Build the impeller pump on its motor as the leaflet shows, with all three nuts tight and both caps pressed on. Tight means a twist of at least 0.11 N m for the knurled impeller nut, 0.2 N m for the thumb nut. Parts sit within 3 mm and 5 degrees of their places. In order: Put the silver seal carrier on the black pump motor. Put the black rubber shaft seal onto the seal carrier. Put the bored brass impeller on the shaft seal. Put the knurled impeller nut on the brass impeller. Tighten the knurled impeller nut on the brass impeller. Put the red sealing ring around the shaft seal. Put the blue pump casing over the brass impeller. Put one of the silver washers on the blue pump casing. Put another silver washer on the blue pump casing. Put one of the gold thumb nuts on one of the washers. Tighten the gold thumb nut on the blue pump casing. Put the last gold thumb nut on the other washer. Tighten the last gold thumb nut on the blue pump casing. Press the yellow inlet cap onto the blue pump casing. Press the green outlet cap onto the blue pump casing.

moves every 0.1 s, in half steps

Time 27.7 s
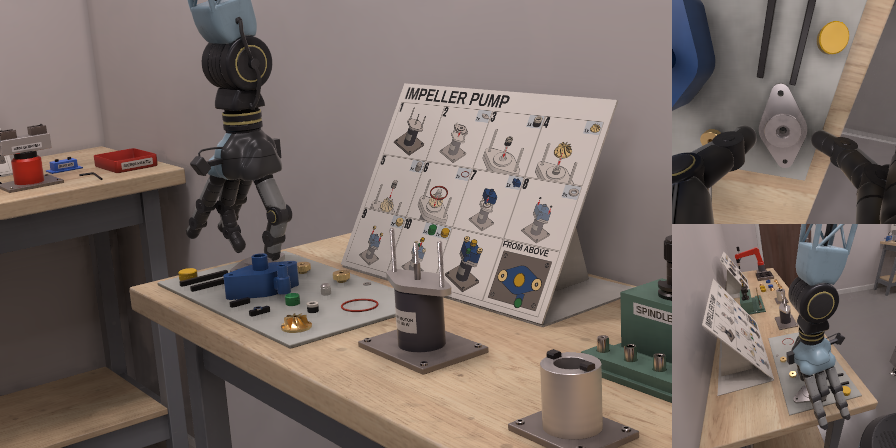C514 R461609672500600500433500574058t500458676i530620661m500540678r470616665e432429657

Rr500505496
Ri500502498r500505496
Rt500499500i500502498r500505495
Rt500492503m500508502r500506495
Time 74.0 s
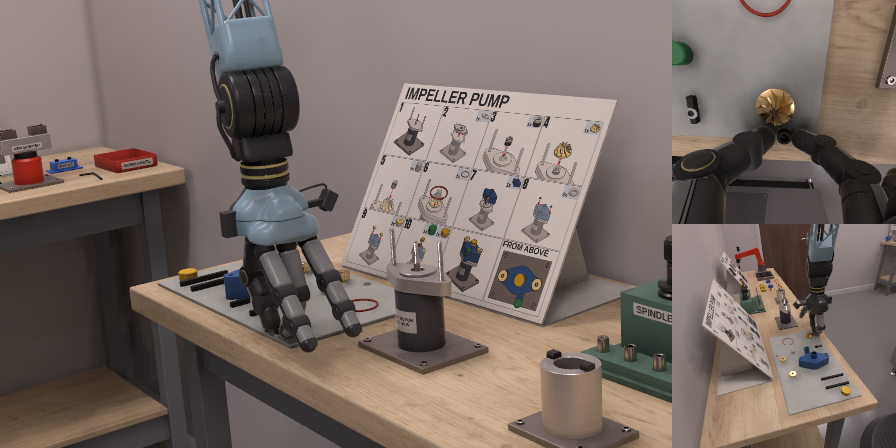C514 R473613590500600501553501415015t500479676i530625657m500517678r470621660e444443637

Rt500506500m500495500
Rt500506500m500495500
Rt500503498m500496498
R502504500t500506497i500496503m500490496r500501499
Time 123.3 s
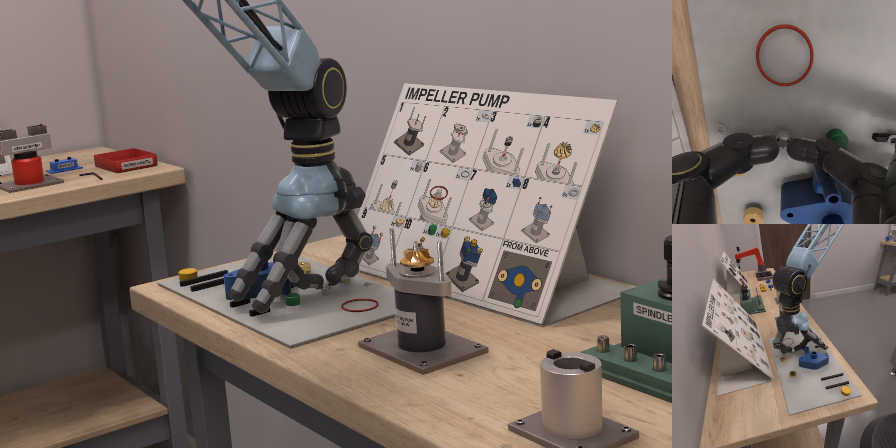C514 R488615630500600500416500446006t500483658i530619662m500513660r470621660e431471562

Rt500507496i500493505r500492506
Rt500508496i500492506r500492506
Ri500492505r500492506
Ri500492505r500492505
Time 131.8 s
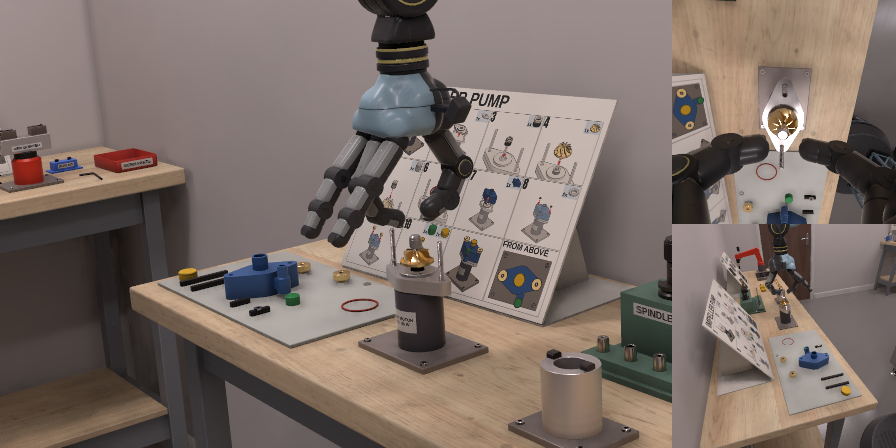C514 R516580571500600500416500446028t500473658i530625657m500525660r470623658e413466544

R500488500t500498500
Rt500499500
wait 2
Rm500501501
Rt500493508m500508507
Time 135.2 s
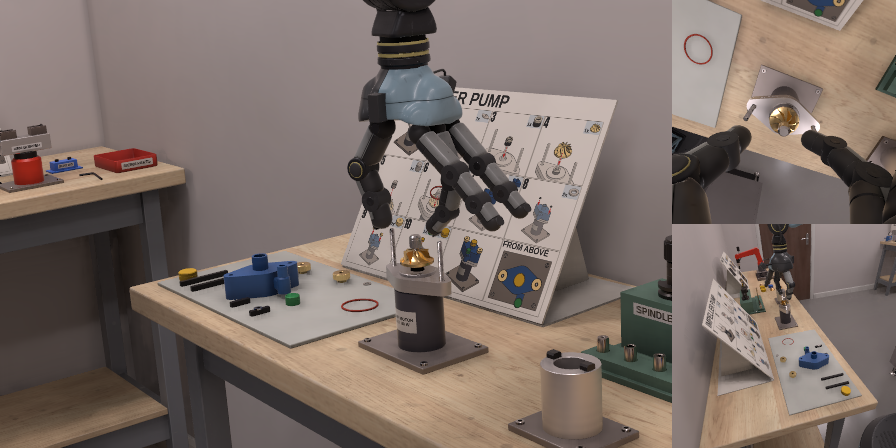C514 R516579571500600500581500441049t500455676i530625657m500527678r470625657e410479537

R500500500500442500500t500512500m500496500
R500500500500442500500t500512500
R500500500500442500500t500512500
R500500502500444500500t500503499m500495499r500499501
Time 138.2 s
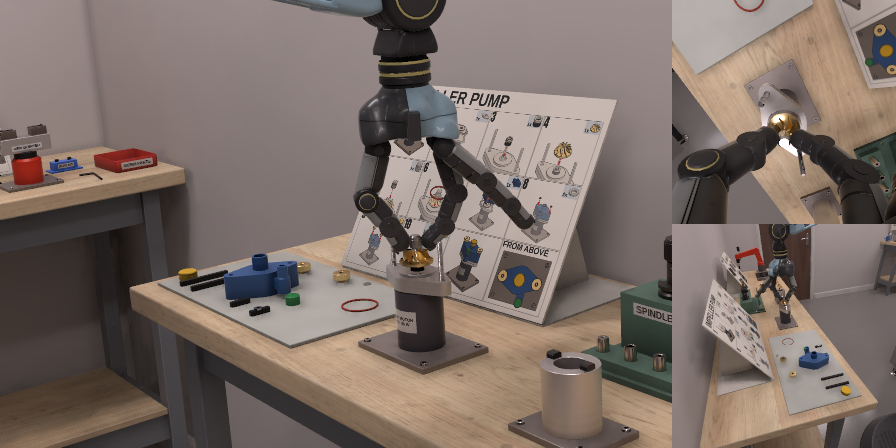C514 R516584571500600500600500504011t500482676i530625657m500517678r470624657e410485536

Rt500513494i500494505m500480491r500495504
Rt500521490i500493506m500468483r500493506
Rt500523488i500492506m500465480r500492506
Rt500524489i500492506m500464480r500492506
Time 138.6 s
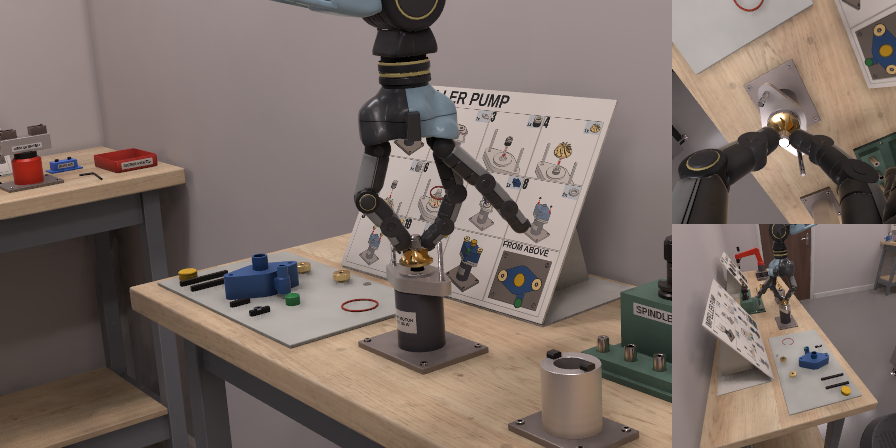C514 R516584571500600500600500504009t500484675i530618662m500516678r470618662e410485536

Ri500492506r500492506
Ri500492505r500492505
Ri500492505r500492505
R500498500500510502500i500492505r500492505
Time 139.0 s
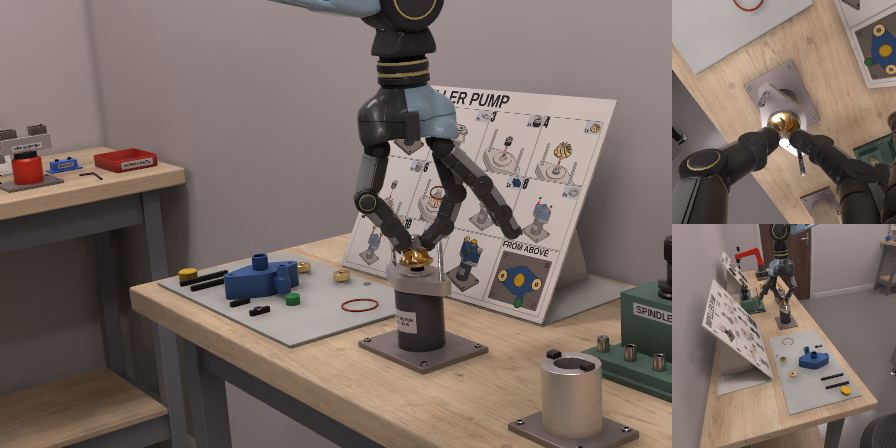C514 R516584571501600500600499504009t500484675i530608669m500516678r470608669e410485536

R500500500500530502500i500492505r500492505
R500500500500552502500i500492504r500492504e507498505
R500500500500572502500i500493503r500491504
R500500500500582502500i500494502
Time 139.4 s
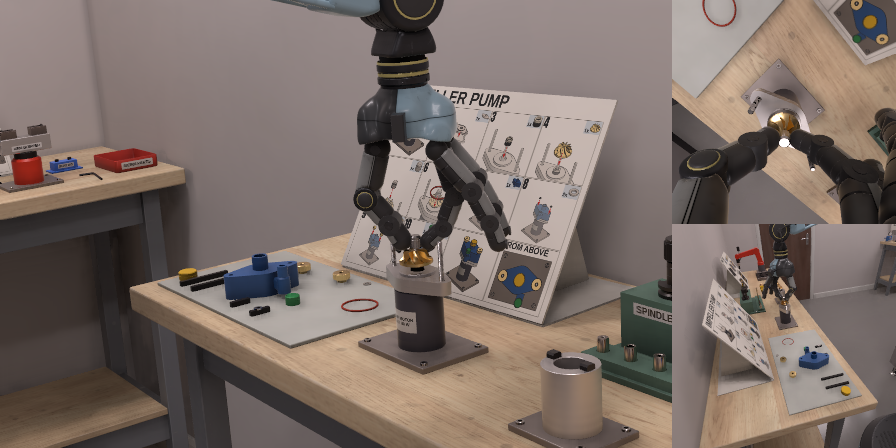C514 R516584571501600500595499470009t500484675i530598675m500516678r470598674e410484536

R500500500500584502500
R500500500500584502500
R500500500500584502500e505490506
R500502500500584502500
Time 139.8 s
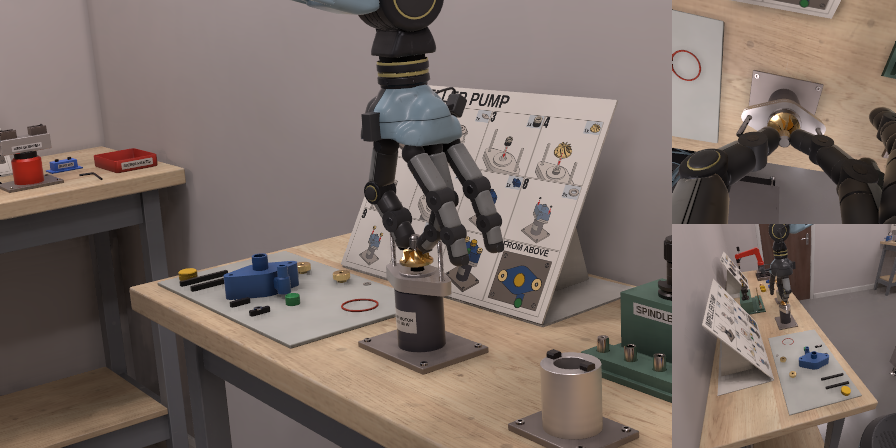C514 R516584571501600499560499420009t500484675i530595676m500516678r470595676e411480537

R500502500502584502500
R500502500502584500500
R500502500502584500500
R500502500502584502500
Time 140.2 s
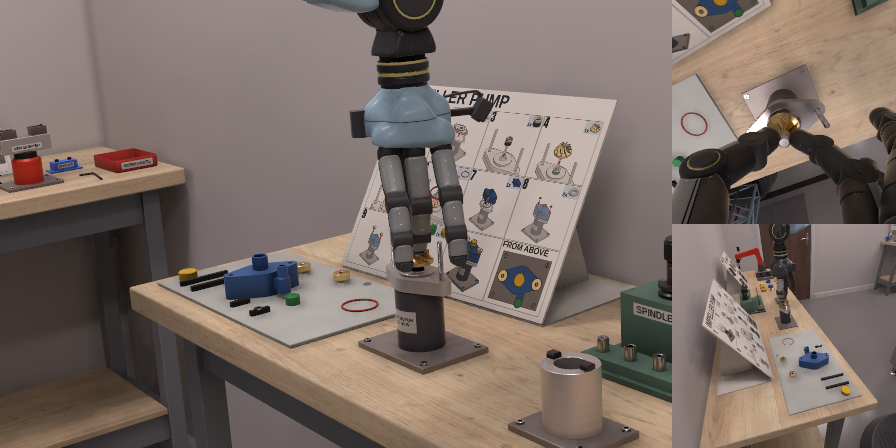C514 R516584571501600499502499400009t500484676i530595676m500516678r470595676e412477539

R500502500502586502500
R500502500502586500500
R500502500502584500500
R500502500502584500500
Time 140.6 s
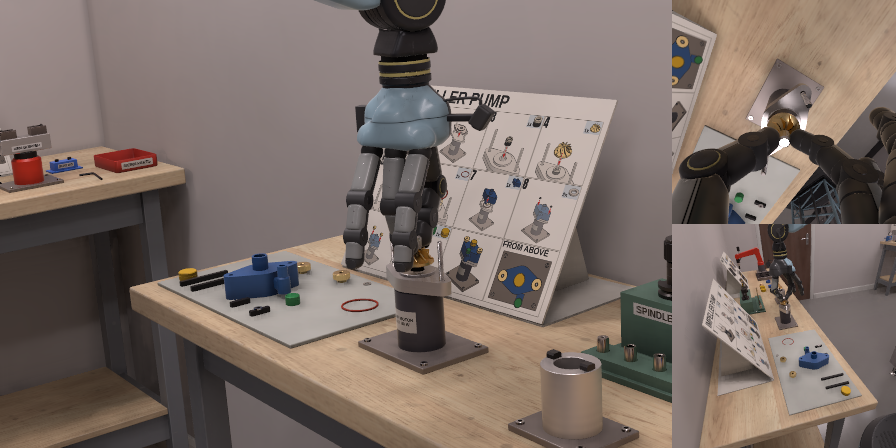C514 R516584571500600499443499418009t500484676i530595676m500516678r470595676e413472542

R500502500502584498500
R498502500502584498500e500486504
R500502500502584498500t500523489i500500501m500463479
R500502500502584498500
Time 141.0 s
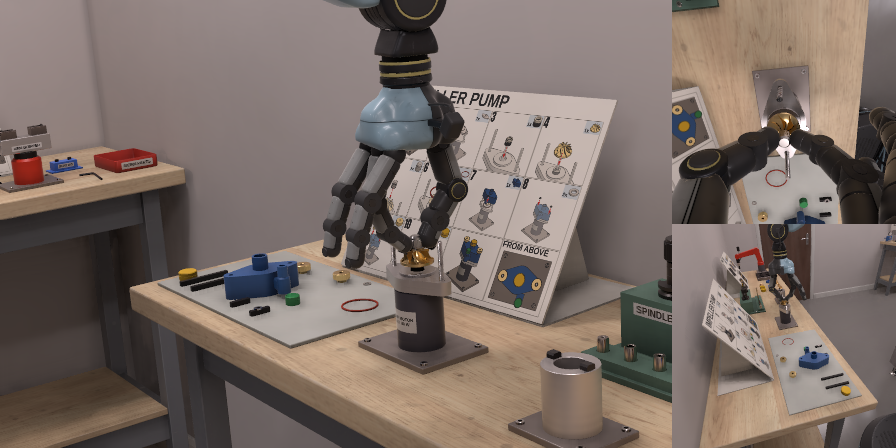C514 R516584571499600500406499466009t500484676i530595676m500516678r470595676e414468544

R500502500500584498500
R500502500500584498500
R500502500500584498500
R500502500500584498500
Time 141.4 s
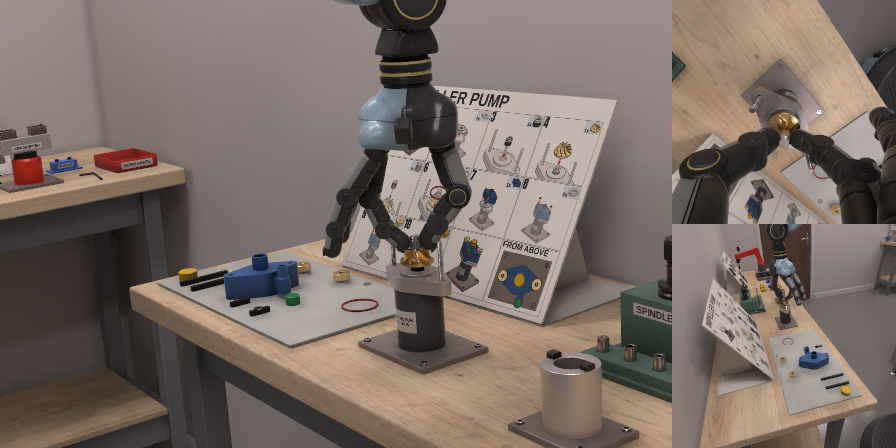C514 R516584571499600500404499527009t500484676i530595677m500516678r470595676e416463548

R500502500500584498500
R500502500500584498500
R500502500500584498500
R500502500498584498500
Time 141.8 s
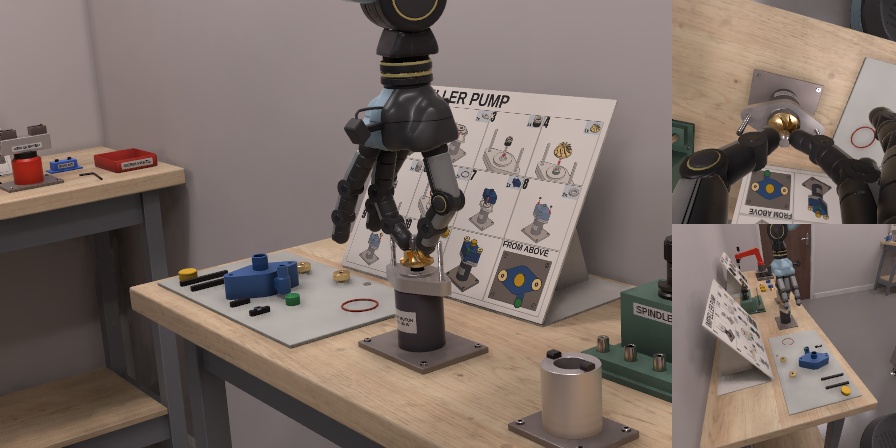C514 R516584571499600501437499578009t500484676i530595677m500516678r470595676e418459552

R500502502498584498500
R500502502498584498500
R500502500498584498500
R500502500498584500500e509480525
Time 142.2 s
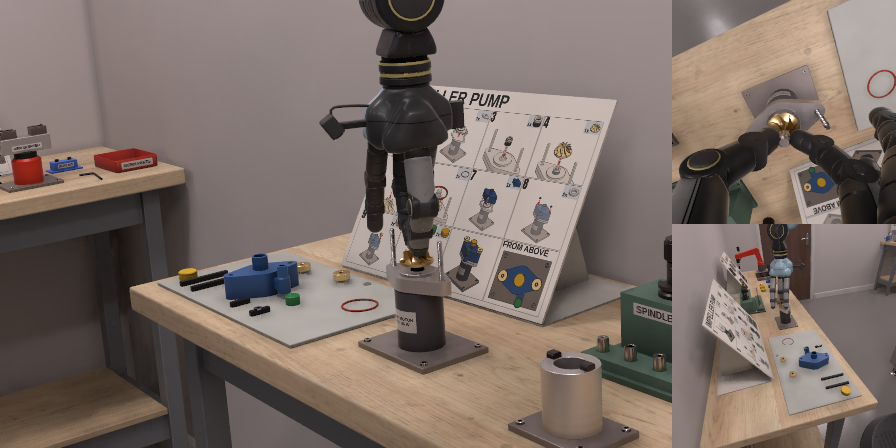C514 R516584571500600501494499600009t500484676i530595677m500516678r470595676e419453557

R500502500498584500500
R500502500498584500500
R500502502498584500500
R500502502498574500500
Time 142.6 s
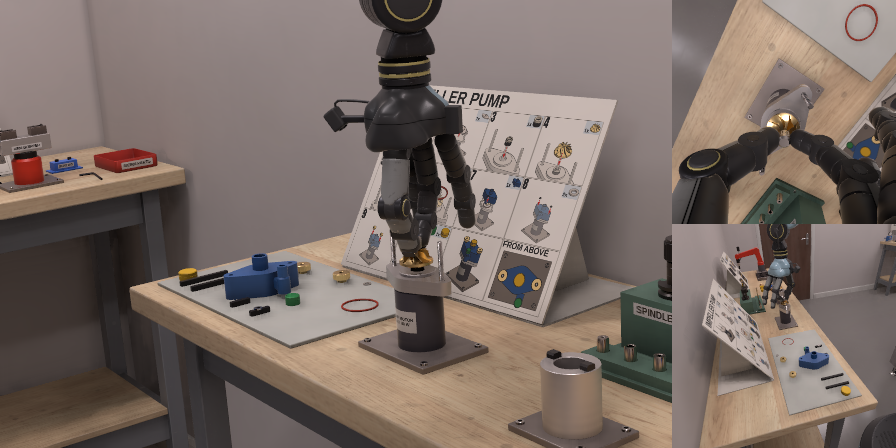C514 R516584571500600501553499585009t500484676i530595677m500516678r470595676e421449562

R500502500498554500500
R500502500498530502500
R500502500496512502500
hold
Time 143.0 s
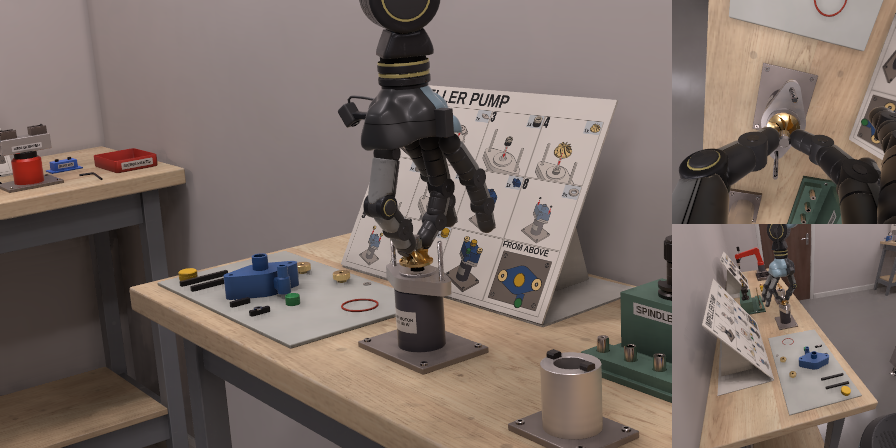C514 R516584571501600501574499567009t500484676i530595677m500516678r470595676e422447565

hold
Rt500517492m500471485
Rt500506498m500490496
Rt500499500m500501500
hold
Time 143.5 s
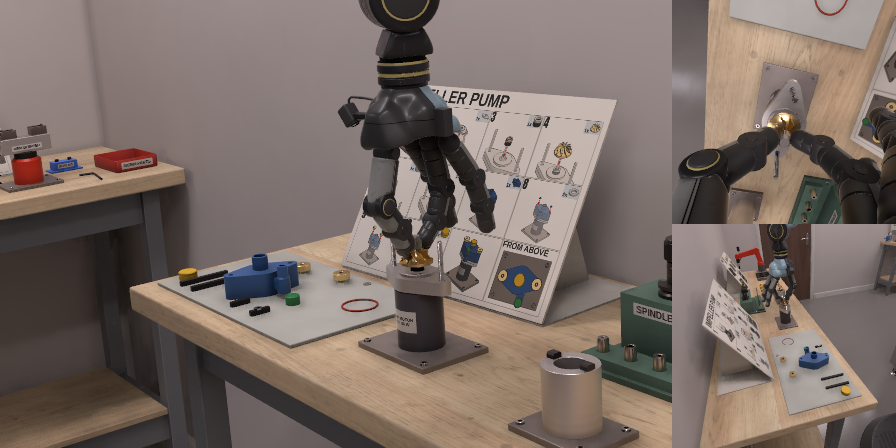C514 R516584571500600500574500567011t500483676i530595677m500517678r470595676e422447566

Rt500499500m500501500
Rt500499500m500501500
Rt500496500i500502499m500503500r500502499
Rt500495499m500505500
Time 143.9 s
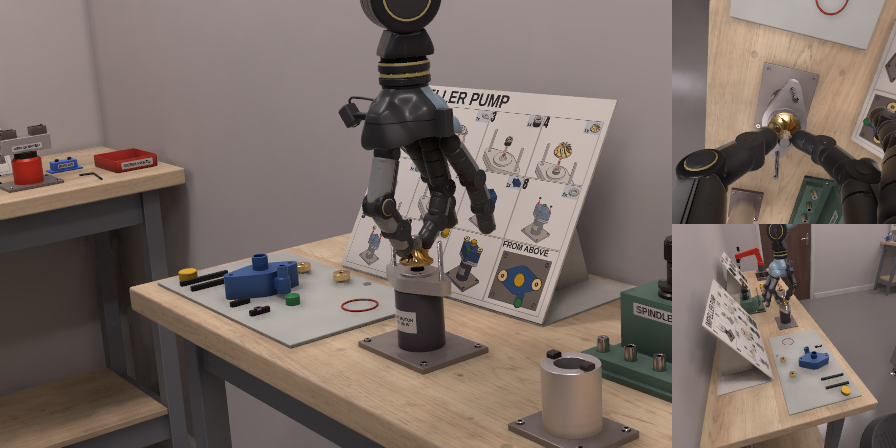C514 R516584571500600500574500567015t500480676i530595676m500519678r470596675e423447566

hold
Rt500498500m500504500
Ri500510495m500500501r500510495
Ri500517490m500499500r500515492
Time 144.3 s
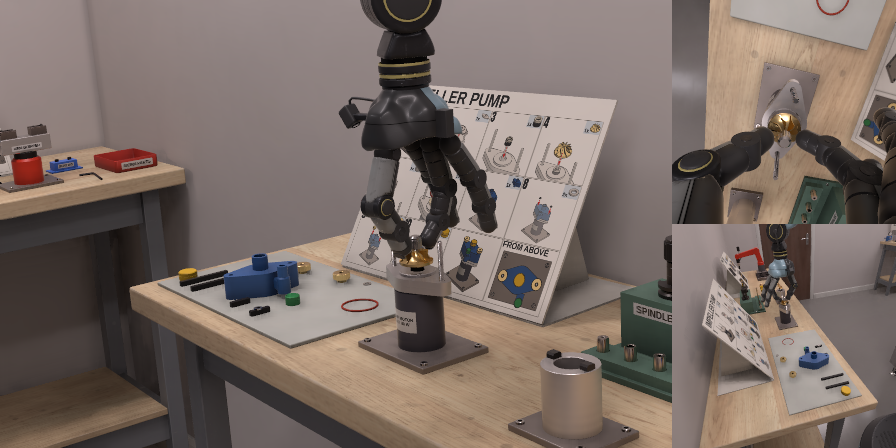C514 R516584571500600500574500567022t500477675i530602673m500522678r470602672e423447566

Ri500519488m500498500r500520488
Ri500516489r500517488
Ri500512491r500512491
R500500500500498500500i500507494r500507494
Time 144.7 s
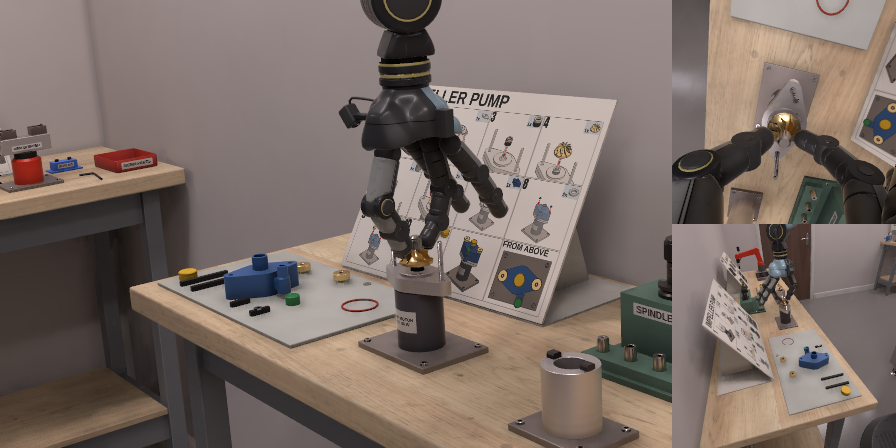C514 R516584571500600500574500568020t500477676i530621660m500521678r470622659e423447566

R500498500500486500500i500504496r500504497
R500496500500470500500
R500496500500452500500
R500498502500436500500i500501499
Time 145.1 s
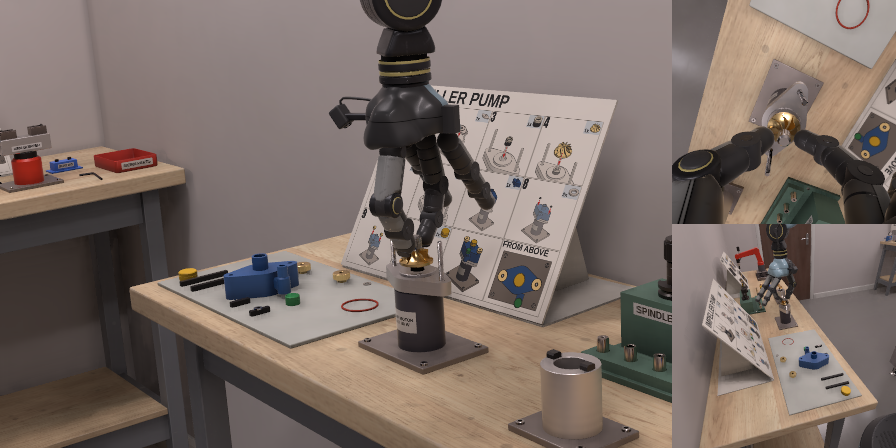C514 R516584571500600500553500585020t500477676i530624657m500521678r470625657e422448564

R500498500500422500500
R498498500500414500500
R500498500500410500500
R500498500500410500500
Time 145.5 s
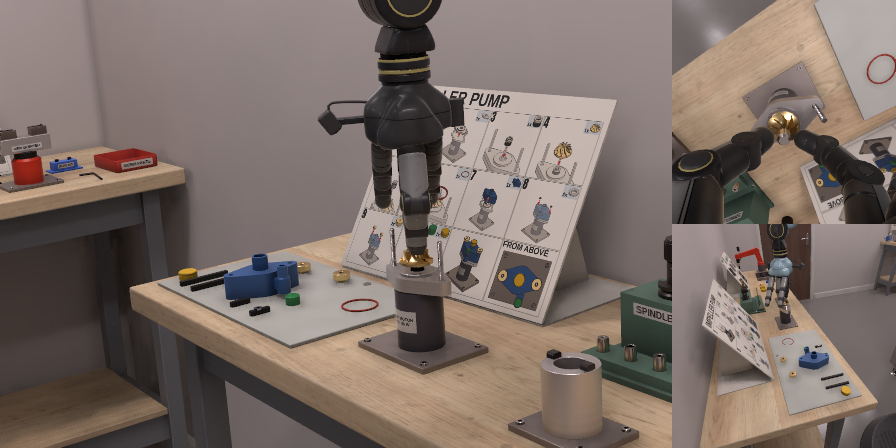C514 R516583571500600500493500600020t500477676i530624657m500521678r470625657e419452558

R500500500500410500500
R500500500500410500500
R500498500500410500500e487532469
R500500500500410500500
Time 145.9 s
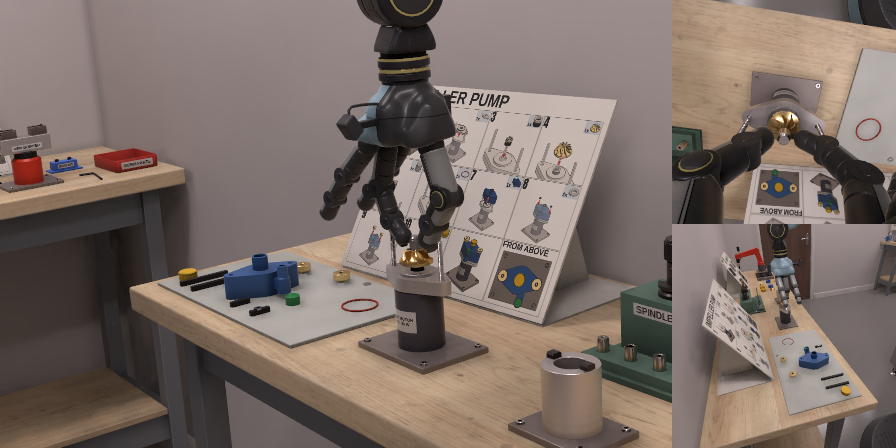C514 R516583571500600500432500574020t500477676i530624657m500521678r470625657e417458552

R500500500500410500500
R498500500500412500500
R500500502500412500500
R500500500500414500500
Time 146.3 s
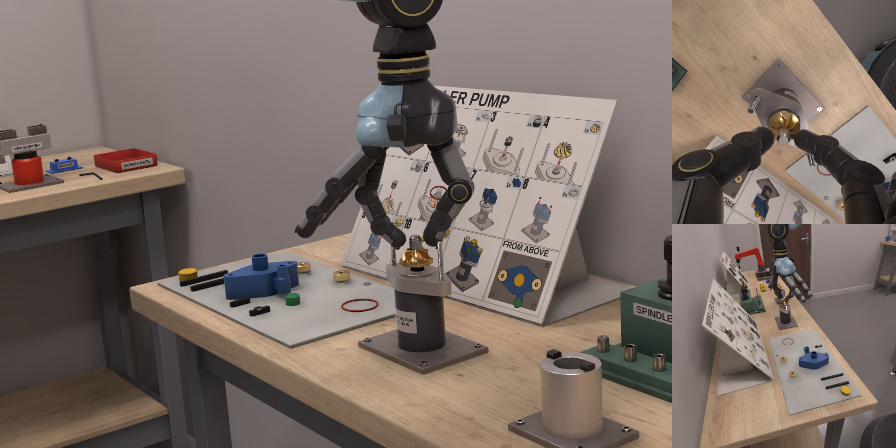C514 R516583571500600500401500517020t500477676i530624657m500521678r470625657e415463547

R500500500500414500500
R500500500500414500500
R498500500500414500500
R500500500500414500500
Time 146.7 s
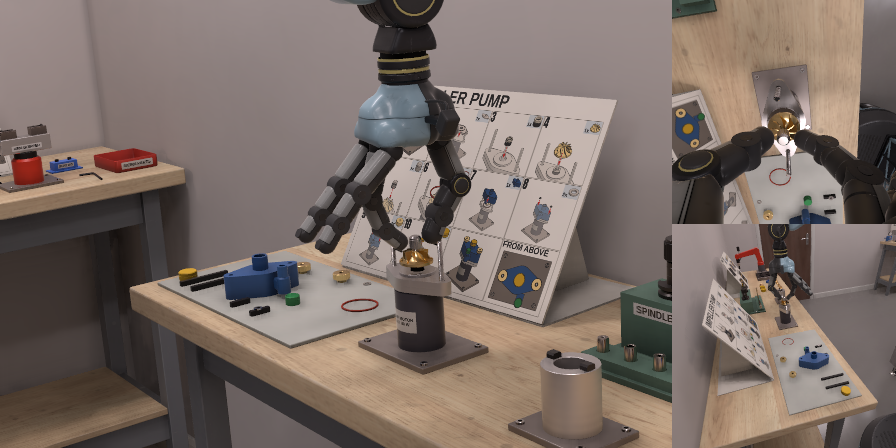C514 R516583571500600500411500455020t500477676i530624657m500521678r470625657e413468544

R500500500500412500500
R500502502500414500500
R500500500500414500500
R498500500500414500500
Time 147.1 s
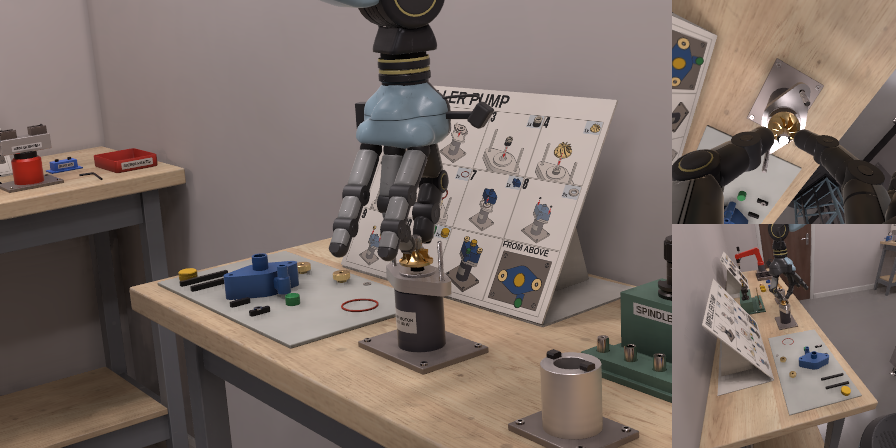C514 R516583571500600500455500411020t500477676i530624657m500521678r470625657e412473541

R500498500500414500500
R500500500500416500500
R500500502500418500500
R500500500500418500500
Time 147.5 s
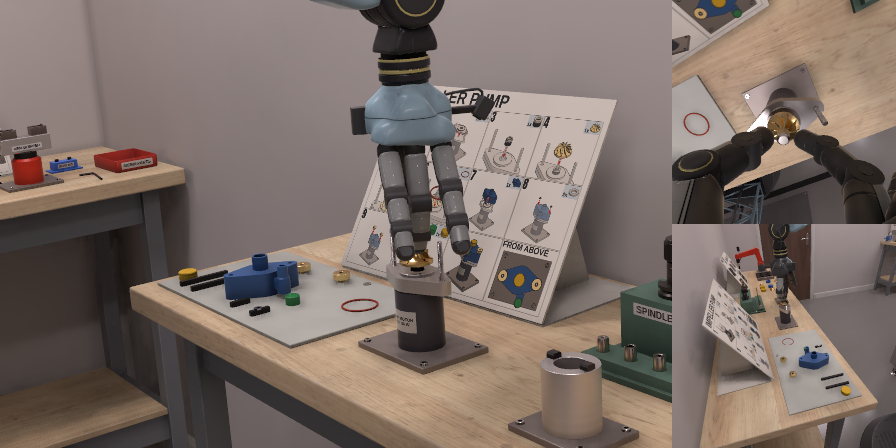C514 R516583571500600500516500401020t500477676i530624657m500521678r470625657e411477539

R500498502500416500500e495524488
R500500500500416500500
R500502500500418500500
R500500500500418500500
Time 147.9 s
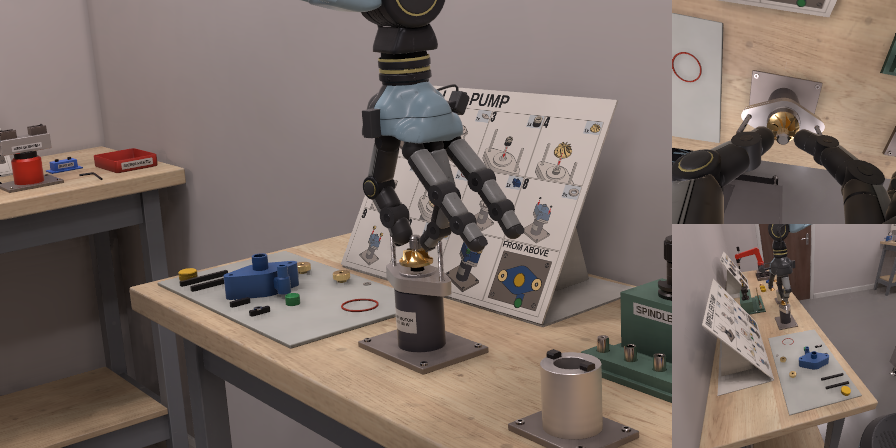C514 R516583571500600500570500428020t500477676i530624657m500521678r470625657e411481537

R498500502500418500500
R500502500500418500500
R500502498500426500500
R500502500500438500500
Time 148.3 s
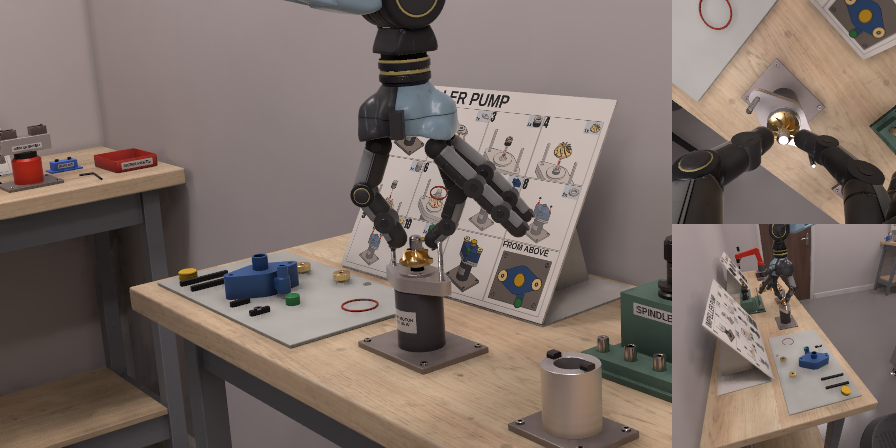C514 R516583571500600500597500477020t500477676i530624657m500521678r470625657e410484536

R500504502500452500500
R500504502500464500500
R500502500500474500500
R498502500500484500500
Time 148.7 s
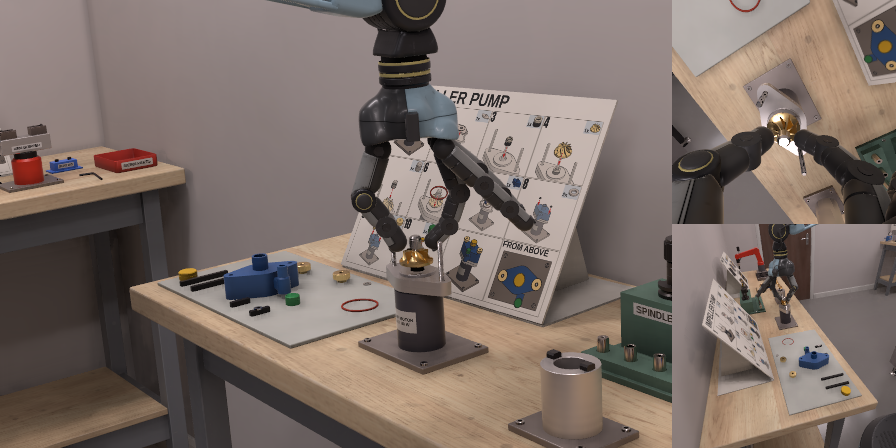C514 R516584571500600500600500502020t500477676i530624657m500521678r470625657e410486536

R498500500500492500500
hold
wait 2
Rt500501500m500498500
Rt500504500m500495500
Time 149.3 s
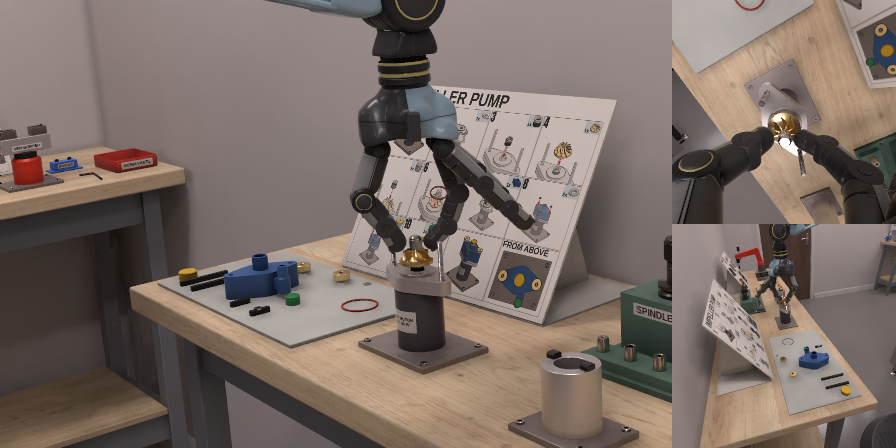C514 R516584571500600500600500504019t500478676i530624657m500520678r470625657e410486536

Rm500495500
R502500500t500504500m500495500
Rt500504500m500494500
Rt500501501m500494500
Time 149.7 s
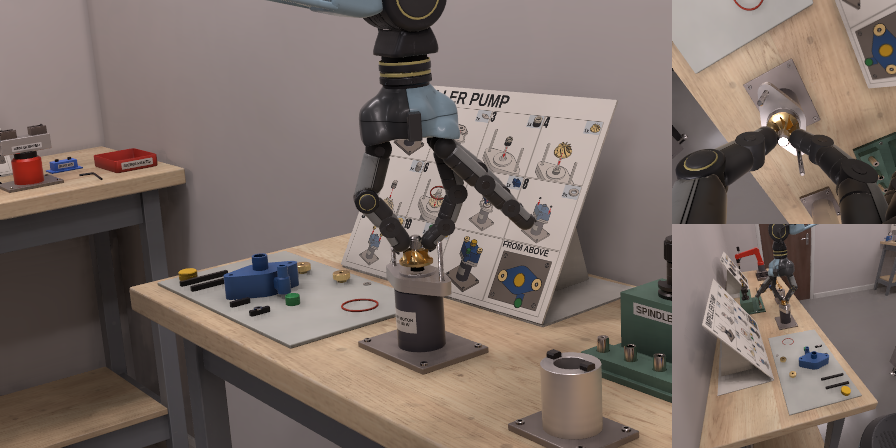C514 R517584571500600500600500504011t500481676i530624657m500516679r470625657e410486536

Rt500499500m500494499
Rt500506498i500499501m500490496
Rt500516493i500495504m500477488r500496503
Rt500524488i500493506m500465480r500492507
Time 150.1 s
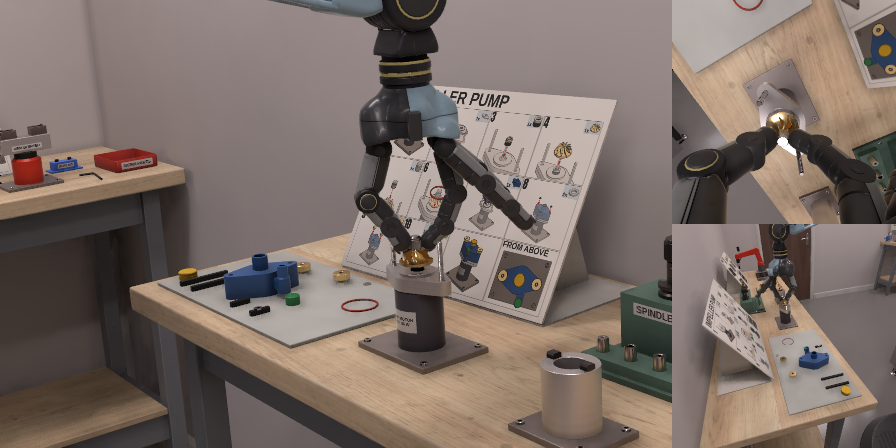C514 R517584571500600500600500504009t500482676i530622659m500515679r470622660e410486536

Rt500524488i500492506m500464479r500493506
R498502500t500524489i500492506m500463479r500492506
R498502500498506502500i500492506r500492506
R498502500498526502500i500492505r500493505e504504504
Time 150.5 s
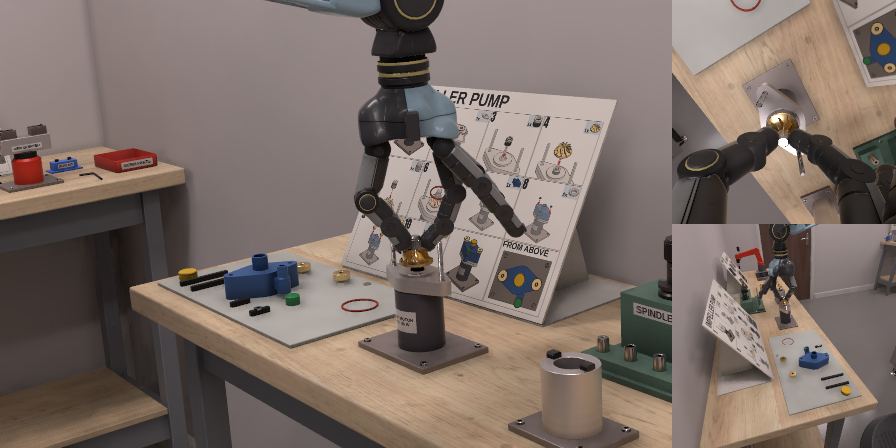C514 R517584571501600500600499501008t500483675i530612667m500515679r470612667e410486535

R498502500500548502500i500492505r500492505e507492505
R498502498500568504500i500492505e509476511
R500504498500580504500i500492505r500495503
R500504498500586502500i500492504r500494503
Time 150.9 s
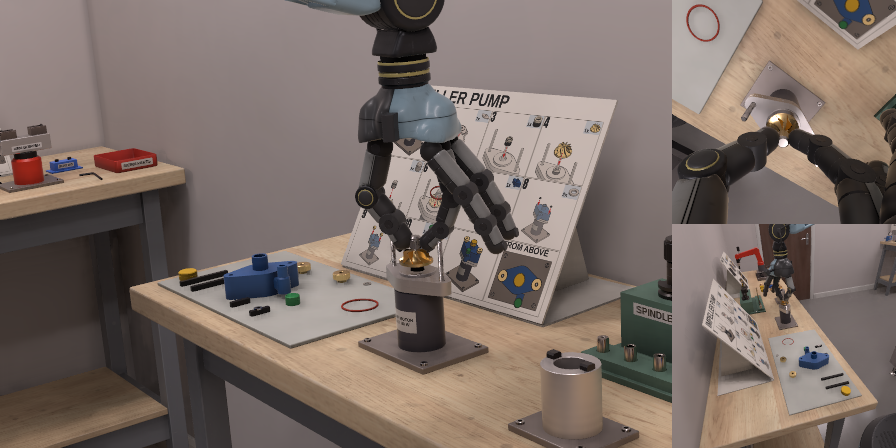C514 R517584571501600500588499452008t500483675i530602673m500514679r470605672e410482537

R500504498500588502500t500523489i500491504
R500504500502588504500
R500504500502588504500r500495502
R498504500502588502500
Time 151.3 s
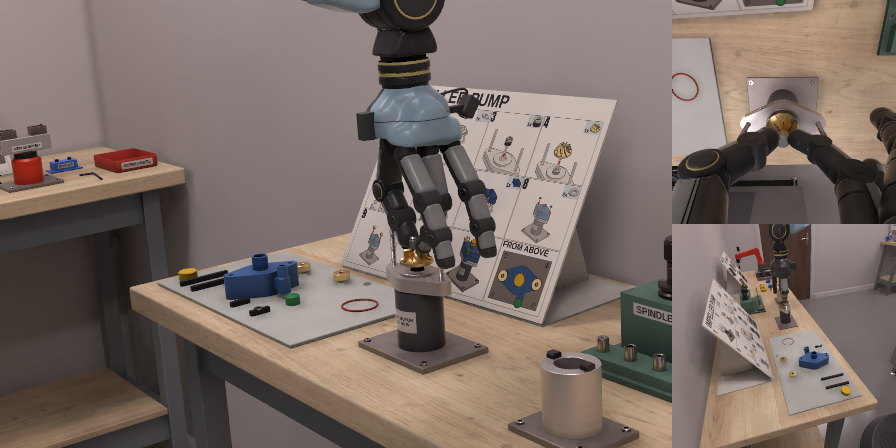C514 R517584571501600500542499409008t500483675i530595676m500514679r470598675e411478539

R498504500502588502500r500495502
R498504500502588502500
R500502500502588502500
R500502502502588502500
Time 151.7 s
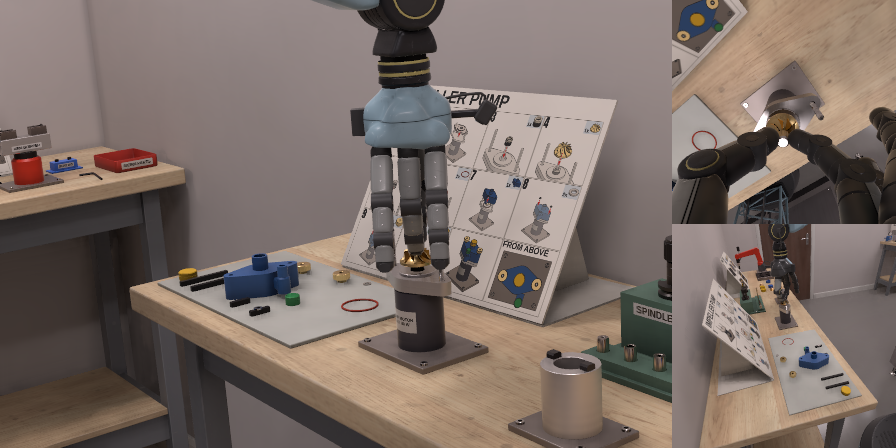C514 R516584571500600499480499402008t500483675i530595676m500514679r470595676e413473541

R500504502502586500500
R500504502502586500500
R500502502504588500500
R500502500504588500500
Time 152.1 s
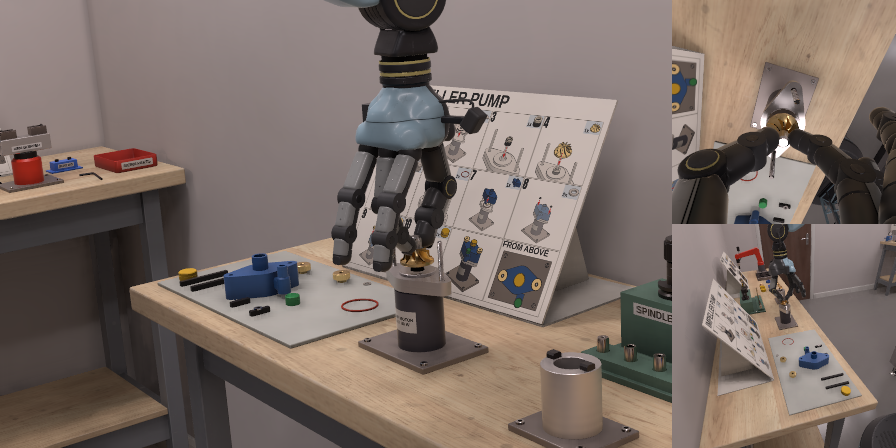C514 R516584571499600499425499434008t500483675i530595676m500515679r470595676e414468544

R500504502502586498500e501486508
R500504502502586498500
R500504502502586498500
R502504502502586498500
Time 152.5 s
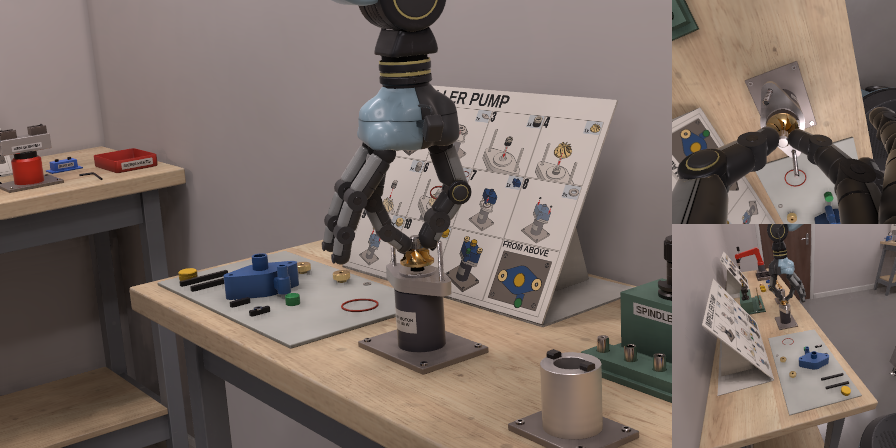C514 R516584571499600499400499490008t500483675i530595676m500515679r470595676e415464547

R502504502502588498500
R502504502500590498500
R502504502500590498500
R502504500500590496500
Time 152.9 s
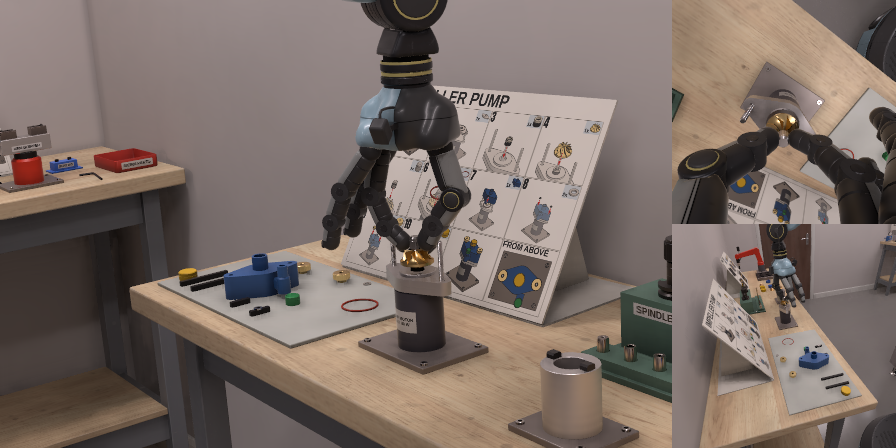C514 R516584571498600500415499553008t500483675i530595676m500515679r470595676e418460551

R502504500500590496500
R502506500498590498500
R502506500498592498500
R502506500498592498500
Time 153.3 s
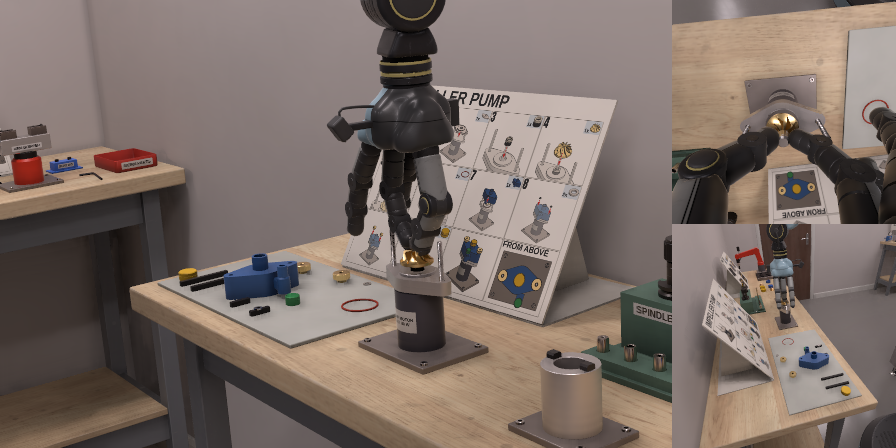C514 R516584571499600501466499594008t500483675i530595676m500515679r470595676e419454556

R502506500498590498500
R502506498496592498500
R502506498496594498500
R502506498496596500500
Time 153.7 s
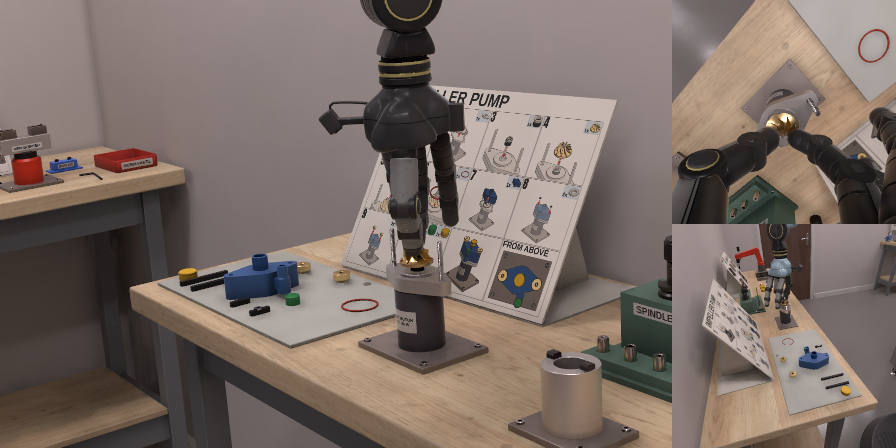C514 R516584571500600501533499595008t500483675i530595676m500515679r470595676e422449563

R502506498498594500500
R502506498496574500500
R500506498496550500500
R502506498496526500500
